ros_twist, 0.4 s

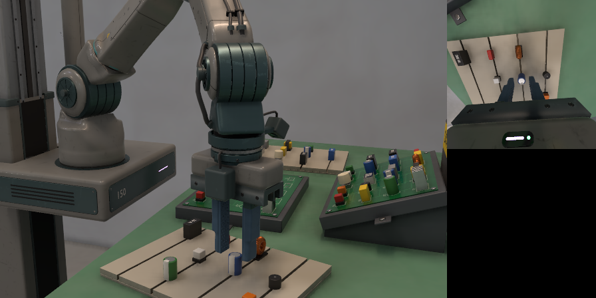R 519 -367 50, 0 1 -100, 96 -29 0, 32. Camera 699 -937 327, -32 92 -24, 94 33 1

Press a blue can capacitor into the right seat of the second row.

twist: {linear: {x: 0.000, y: 0.001, z: -0.039}, angular: {x: 0.00, y: 0.00, z: 0.00}}
gripper: {position: 0.032}
